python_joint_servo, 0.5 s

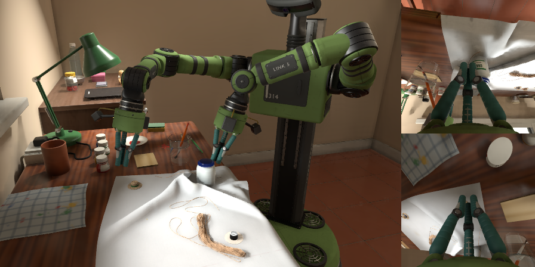R joints 102 39 -105 66 -90 72 66, 653 -298 808, 32 -5 -95, -59 -79 -16, 11. L joints 120 5 -119 92 108 -50 70, 502 -78 807, 26 -22 -94, 20 97 -17, 6. Torso joints 524. Camera 1219 288 1202, -80 -47 -37, -50 86 0
right.servo_j([1.788, 0.685, -1.825, 1.159, -1.562, 1.263, 1.146])
right.gripper.move(0.011)
left.servo_j([2.092, 0.080, -2.082, 1.600, 1.886, -0.874, 1.218])
left.gripper.move(0.006)
torso.move(0.524)

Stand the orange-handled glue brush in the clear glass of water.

right.servo_j([1.784, 0.688, -1.824, 1.160, -1.561, 1.257, 1.141])
right.gripper.move(0.008)
left.servo_j([2.092, 0.080, -2.083, 1.603, 1.884, -0.872, 1.222])
left.gripper.move(0.008)
